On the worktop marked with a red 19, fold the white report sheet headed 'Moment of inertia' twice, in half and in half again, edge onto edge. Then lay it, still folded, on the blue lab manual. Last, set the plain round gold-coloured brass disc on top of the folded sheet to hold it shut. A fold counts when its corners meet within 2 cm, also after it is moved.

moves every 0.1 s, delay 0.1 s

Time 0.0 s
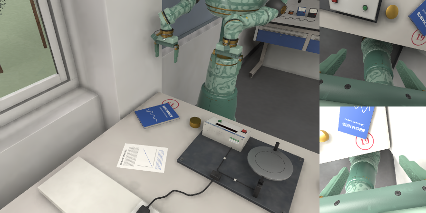C536 R510632548499600500418499557110e547565610 L581629511499600500418499557110e641566552

hold
R504500506499500501500
R510500514497500502500
R519499527495500504500
R527499540492500506500
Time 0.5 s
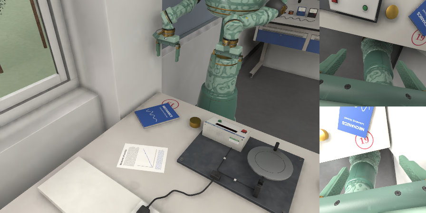C536 R514632554496600496418499557110e552566619 L581629511499600500418499557110e641566552

R533500549490500507500
R534500552490500507500
R531499554490500507500
R525499555491500507500e516471574
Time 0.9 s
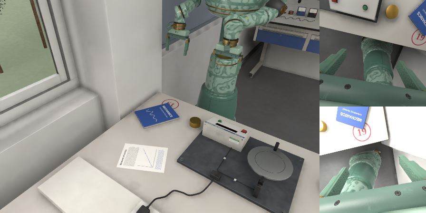C536 R528632575486597482418499557110e564561650 L581629511499600500418499557110e641566552

R518499547492500505500e508471560
R512500536494500504500e504476542
R506500522
R502500509
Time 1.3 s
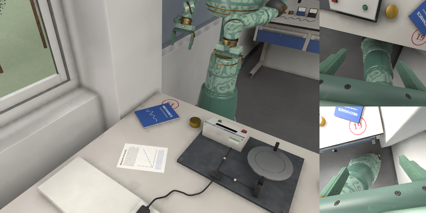C536 R533631591481595474418499557110e566552669 L581629511499600500418499557110e641566552

hold
R500500500
hold
L499499501
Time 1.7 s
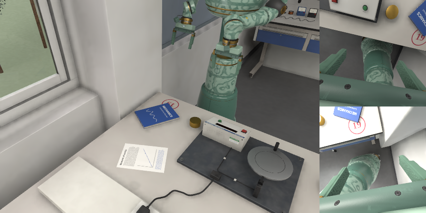C536 R533631592481595474418499557110e566551669 L581629511499600500418499557110e641566552

L493497500500502502500
L482493498501505504500e495499490
L469489496501509507500e491497482
L459485496501512509500e487495477
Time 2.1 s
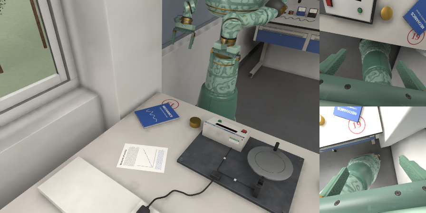C536 R533631592481595474418499557110e566551669 L574627510494600501422494563110e639565548

L452480496501516511500e484493472
L447474497502518512500e481490466
L444469497502520513500e478485461
L444465497501522513500e477480458
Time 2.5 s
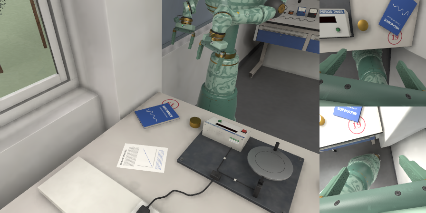C536 R533631592481595474418499557110e566551669 L552616509478597506443482580110e631561534

L448463495500523512500e476475456
L453461492500523510500e476469454
L459460488499521509500e477463454
L466458482498519508500e479458455
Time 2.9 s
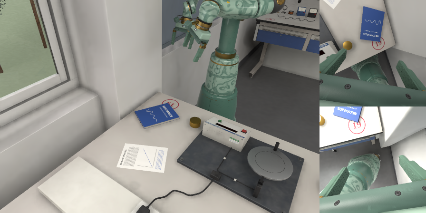C536 R533631592481595474418499557110e566551669 L532601505468594514475477594110e621548515

L472457475498517507500e481453458
L477454468497514506500e483449461
L481451461496510506500e486446465
L485449456495507506500e490444469
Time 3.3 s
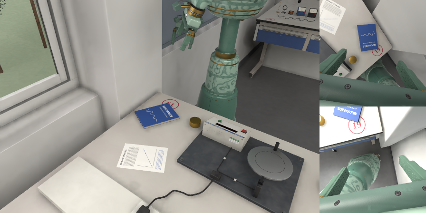C536 R533631592481595474418499557110e566551669 L522582492463591516496481598110e614528499

L488447452495504506500e493446475
L491445451494501506500e496448480
L494443451494499507500e499449483
L496444454494498507500e500453488
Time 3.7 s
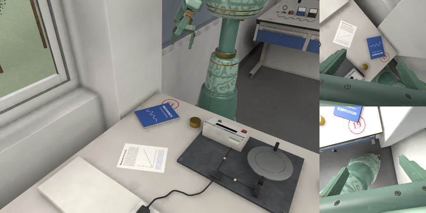C536 R533631592481595474418499557110e566551669 L518559472455589510500489599110e612505490

L498447458494497507500e503461492
L499452465494497506500e503467495
L500459471495497506500e505473496
L501468478496498505500e505479497
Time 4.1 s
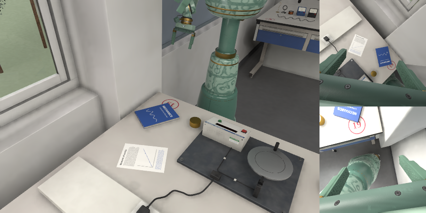C536 R533631592481595474418499557110e566551669 L518539456447585500497498600110e613490487

L501479486497499503500
L500490494
hold
hold
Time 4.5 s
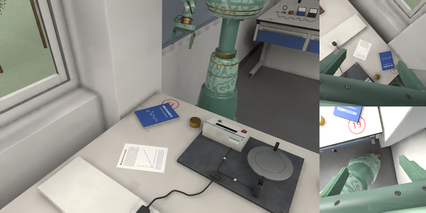C536 R533631592481595474418499557110e566551669 L518534452445583498496500600110e613487487

hold
hold
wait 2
R500502500 L500502500
R500505500e503504499 L500505500e501509499
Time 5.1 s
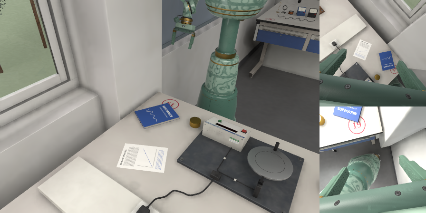C536 R533631592481595474418499557110e566552669 L518534452445583498496500600110e613487487

R500508500e505508499 L500508501e501515499
R500511501e505512499 L501511500e501519499
R500515500e504515499 L501514500e500521500
R500518500e503518499 L500518500e500524500
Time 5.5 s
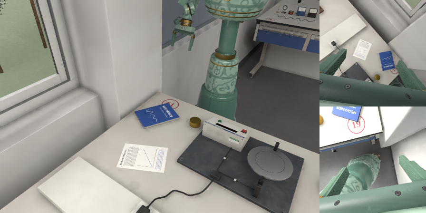C536 R533636592481595474418499557110e568556668 L518538452445583498496500600110e613495487

R500521500e503520499 L500521500e500526500
R500523501e503521499 L500523500e500527500
R500526501e502522498 L500527501e500529500
R500523500e502521499 L500523500e500526500
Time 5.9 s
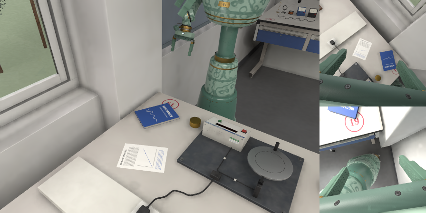C536 R533645592481595474418499557110e569565667 L518548452445583498496500600110e613506487

R501521500e502521499 L500521500e500525500
R501520500e503521499 L500520500e500524500
R500522500e502521499 L500522501e500525500
R500521500e502520499 L501520500e500524500
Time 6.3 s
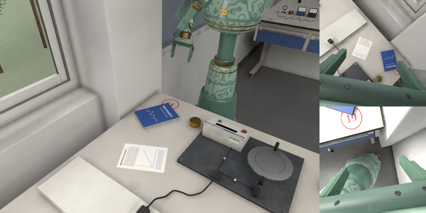C536 R533655592481595474418499557110e570574667 L518557452445583498496500600110e613517487

R500519500e502519500 L500518500e500522500
R500519500e501520500 L500519500e500522500
R500520501e501520500 L500520500e500523500
R500519501e502520500 L501520500e501523499
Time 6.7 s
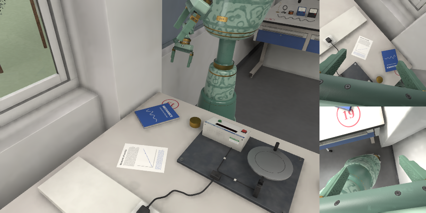C536 R533663592481595474418499557110e570583667 L518566452445583498496500600110e613527487

R501520500e502520500 L500521500e500523499
R500521500e501521499 L500521500e500524499
R500522500e501521499 L500522501e500525499
R500522500e501521499 L500522501e501524499
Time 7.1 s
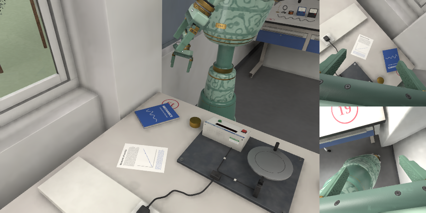C536 R533672592481595474418499557110e571591666 L518574452445583498496500600110e613537487

R500521500e501520499 L500520500e500523499
R500520500e501519500 L500519500e500522499
R500520500e502519500 L500520500e500523499
R500520501e502520500 L500520500e500523499
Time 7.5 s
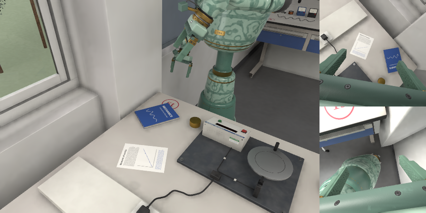C536 R533681592481595474418499557110e571600666 L518584452445583498496500600110e613546486

R501520501e502520500 L500520500e501523498
R501521500e501521499 L501522500e501525498
R500521500e501521499 L500522500e501525498
R500522500e501521499 L500523500e500525498
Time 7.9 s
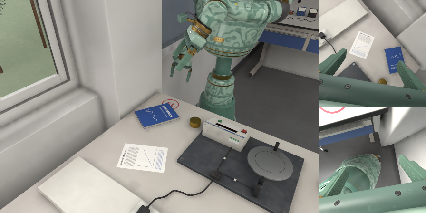C536 R533690592481595474418499557110e572609666 L518593452445583498496500600110e613557486

R500521500e501520499 L500521500e500524498
R500520500e501519499 L500520501e501523498
R500520500e500519499 L500521501e501523498
R501520500e501519499 L500520500e501523497
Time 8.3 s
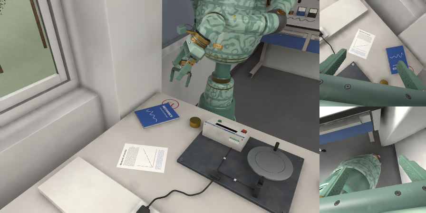C536 R533699592481595474418499557110e572617665 L518602452445583498496500600110e614567485

R500520500e501519499 L501520499e501524497
R500519501e501519500 L501519500e501523497
R500521501e500519499 L500521500e501525497
R500521500e501519499 L500521500e500524497
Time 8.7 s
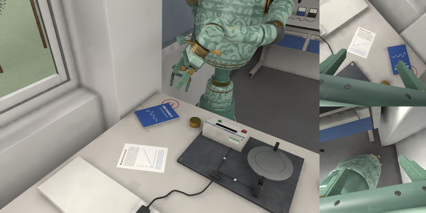C536 R533708592481595474418499557110e572625665 L518610452445583498496500600110e614577483

R500520500e501519498 L500520501e501523497
R500520500e501518499 L500520500e501523496
R501520500e501519499 L500520500e500524496
R500520500e501519499 L500520500e500525496
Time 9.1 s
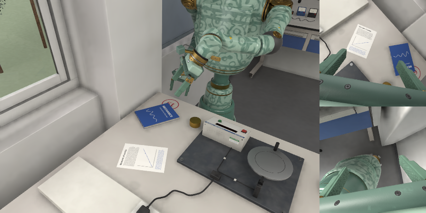C536 R533717592481595474418499557110e573633664 L518619452445583498496500600110e614587482

R500521500e501519498 L500520500e501525496
R500521501e501518498 L500520501e501525496
R500519500e501517499 L500519501e501524496
R500517500e501517499 L501517500e501523495
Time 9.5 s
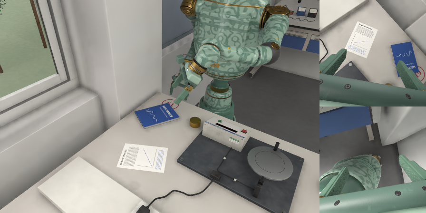C536 R533725592481595474418499557110e573641664 L518628452445583498496500600110e615597480

R500514500e502516500 L501514500e501521494
R500511500e503512500 L500510500e500516496
R500507500e502507499 L500506501e499511498
R500504500 Le500506500
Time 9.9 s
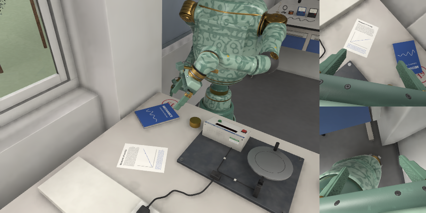C536 R533731592481595474418499557110e574646663 L518633452445583498496500600110e615604478

hold
hold
hold
R500502501 L500502500
R500506501e503504498 L500506500e499509500
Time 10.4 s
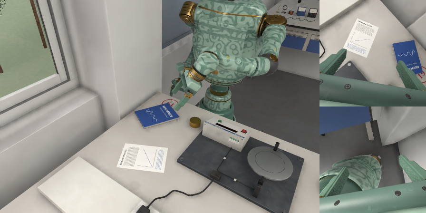C536 R533731592481595474418499557110e574646663 L518634452445583498496500600110e615605478

R500511501e504509497 L500513500e499517498
R501517500e503515497 L500520500e499523496
R500522500e501518497 L500524499e500527495
R500526501e500520496 L500527500e500530495
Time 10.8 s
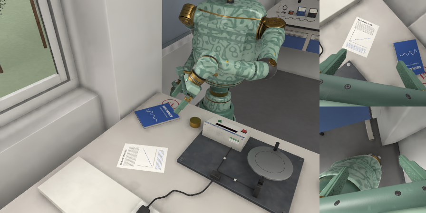C536 R533737592481595474418499557110e575652662 L518640452445583498496500600110e615614477

R500527501e500520495 L500528500e500530495
R500524500e500518496 L500524500e500526495
R500520500e500516497 L500520499500499500500e500523494
R501519500e500516498 L500519500e500523494
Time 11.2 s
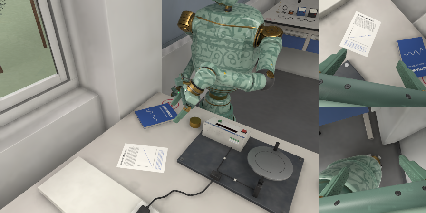C536 R533748592481595474418499557110e575659660 L518651452445583498496500600110e615625475

R501519500e500516498 L500520500e500523493
R500520500e499517497 L500521501e500524493
R500521500e499517497 L500521500e500524493
R500522500e499517497 L500522500e500524493
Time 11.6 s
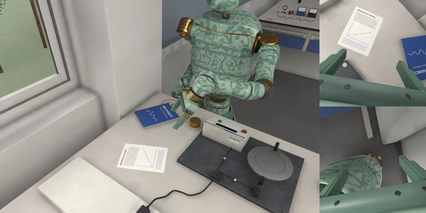C536 R533757592481595474418499557110e575666659 L518660452445583498495500600110e616636472

R500519500e499516497 L500520500e500523493
R500519501e499515497 L500519501e500522493
R500519501e499515497 L500518501e500521493
R501519500e499515497 L501518500e500521492
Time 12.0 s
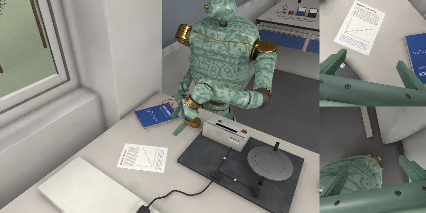C536 R533765592481595474418499557110e574673658 L518669452445583497495500600110e616645469

R500520500e499516496 L501520500e500522492
R500519500e499515496 L500519501e500521492
R500519500e499515496 L500518501e500520492
R500517500e499514497 L501515501e501519491
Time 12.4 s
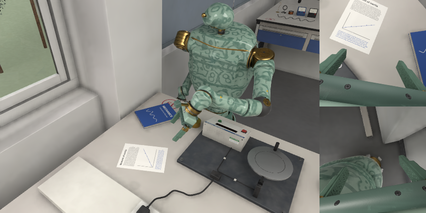C536 R533774592481595474418499557110e574679656 L518677452445583498495500600110e617654466

R499513499e500512498 L501511500e500516490
R499507499e501507498 Le500508493
Re502502499 L500500501
hold
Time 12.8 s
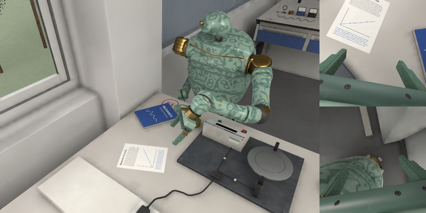C536 R533778591481595474418499557110e574683655 L518680452445583497495500600110e617658463

hold
hold
hold
L495500497
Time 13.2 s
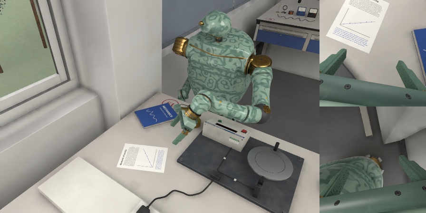C536 R533778591481595474418499557110e574683655 L518680452445583498495500600110e617658463

L489500492
L482499486
L479499484
L481499486
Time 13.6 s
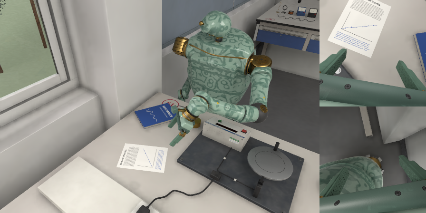C536 R533778591481595474418499557110e574683655 L513680448445583498495499600110e609656465

L486499489
L493499494
hold
L500500500
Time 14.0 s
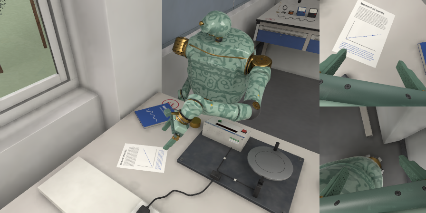C536 R533778591481595474418499557110e574683655 L508680444445583498495499600110e605655466

hold
hold
Le504491496
Le508481492
Le508476492
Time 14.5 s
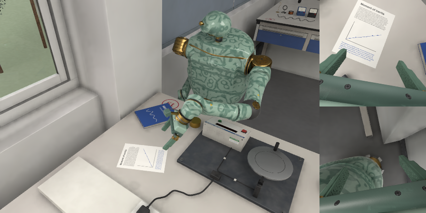C536 R533778592481595474418499557110e574683655 L508680444445583497495500600110e606651464

Le507476493
L500499501e505475495
Le504475496
Le503475498
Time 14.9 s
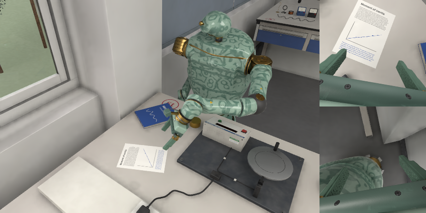C536 R533778592481595474418499557110e574683655 L508680444445583497495500600110e609640462

Le502477499
hold
hold
hold
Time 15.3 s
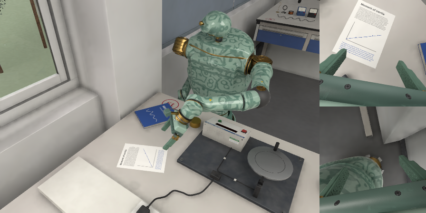C536 R533778592481595474418499557110e574683655 L508680444445583497495500600110e609635462

L499500499500501500492
L495505496
L490511492500500500483
L483518488
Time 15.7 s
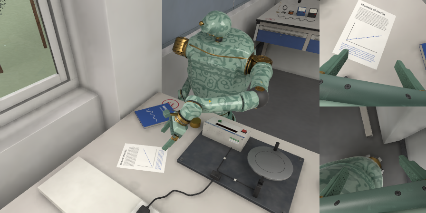C536 R533778592481595474418499557110e574683655 L506682442445583498496500600085e606636463

L479522485500500500495
L482526487
L489526491
L495522495
